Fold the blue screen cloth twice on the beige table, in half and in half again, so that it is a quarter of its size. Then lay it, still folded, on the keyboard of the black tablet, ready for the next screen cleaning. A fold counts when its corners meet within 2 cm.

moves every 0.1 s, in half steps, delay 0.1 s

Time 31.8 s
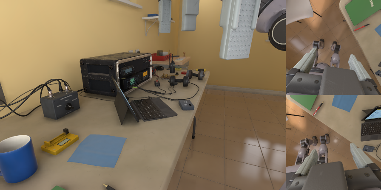C520 R519501353500600500465500594094e562460410 L527509280500600500465500594094e566478224

hold
R498500502500502500500
R492502508498508502500
R485504521496518502500
R476508535494532504500
R467514548492546504500
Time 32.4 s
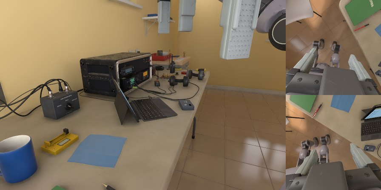C520 R518501355499600498471501596094e562461411 L527509280500600500465500594094e566478224

R459524558490556505500e514542531
R454534569488566503500e514552533
R450546577486574503500e512564535
R450562577486578499500e508574534
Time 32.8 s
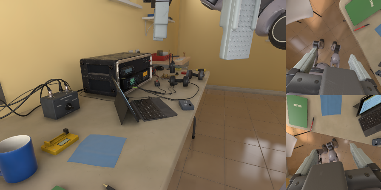C520 R510506367494600492510508599094e565470418 L527509280500600500465500594094e566478224

R452578571486582495500e498584526
R453594561485584491500e493594520
R455606547487582489500e485596511
R456616529491578486500e476594499
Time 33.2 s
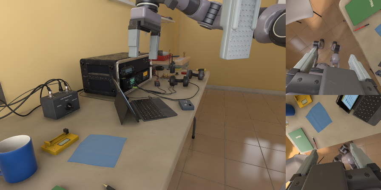C520 R500521382491599486563517576094e565488424 L527509280500600500465500594094e566478224

R458620508495572484500e465592488
R461620488499566484500e461584478
R460610468503560486500e452576467
R461600456507552490500e448566459
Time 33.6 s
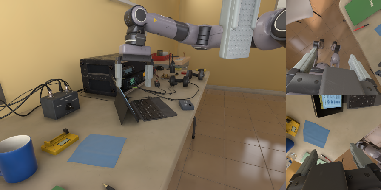C520 R491546385495599485594510533094e559507422 L527509280500600500465500594094e566478224

R465586448510546491500e451554457
R469572444510538495500e453544455
R471558444512532499500e457536454
R473544447512526501500e461524458
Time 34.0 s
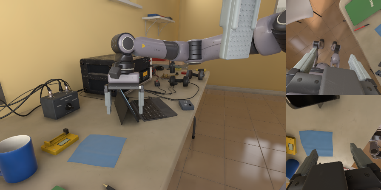C520 R483564375498600492600502500094e548519413 L527509280500600500465500594094e566478224

R477532455510520503500e468512466
R484522465506514504500
R489512477504508502500
R493506488502504502500
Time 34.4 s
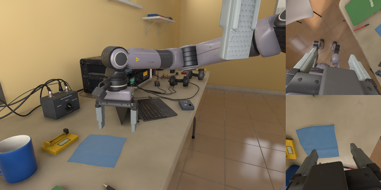C520 R479572365496600500599504484094e541523405 L527509280500600500465500594094e566478224

R498502496
hold
hold
hold
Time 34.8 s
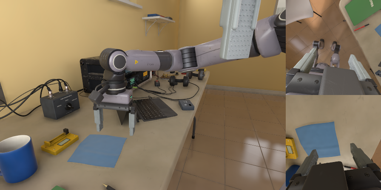C520 R478572364495600501598505483094e540523404 L527509280500600500465500594094e566478224

R504512500500500500460
R506526500500500500460
R506538498502500500460
R504544498500500500500
R502548498500500500460
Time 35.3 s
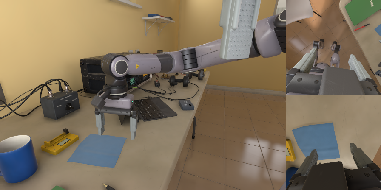C520 R479577363495600501598505483092e541525404 L527509280500600500465500594094e566478224

R500548500500500500469
R500540500
R500530500
R500522500
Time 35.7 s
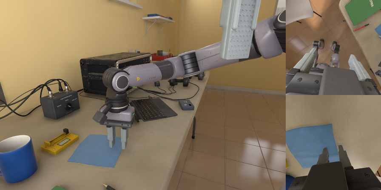C520 R479587363495600501598505483030e542528403 L527509280500600500465500594094e566478224

R502518500
R500510500
hold
R500504500500500500470
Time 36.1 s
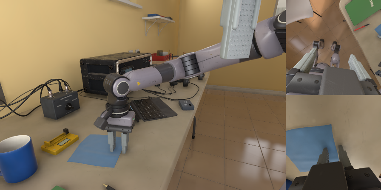C520 R479590363495600501598505483030e542529402 L527509280500600500465500594094e566478224

hold
hold
hold
R500504500
hold
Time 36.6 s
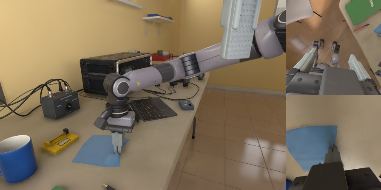C520 R479590363495600501598505483002e542529402 L527509280500600500465500594094e566478224

R500500500
R498488500
R496476500
R492468500
R494474500
